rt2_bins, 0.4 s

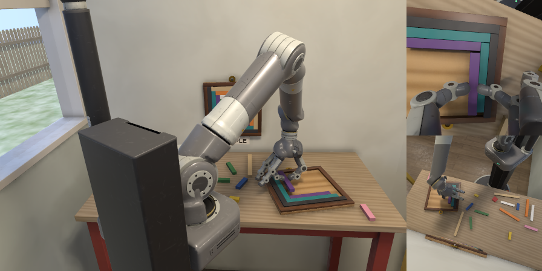R 593 6 901, -15 -5 -99, -74 67 8, 12, tips 0 -20 158, 30 109 169, 0 15 160, -30 105 171. Base. Camera -383 -481 1573, 66 63 -40, 67 -74 -6

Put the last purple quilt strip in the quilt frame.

0 126 127 114 128 128 128 255 128 128 128 128 128 128 128 128 128 128 128 128 128 128 128
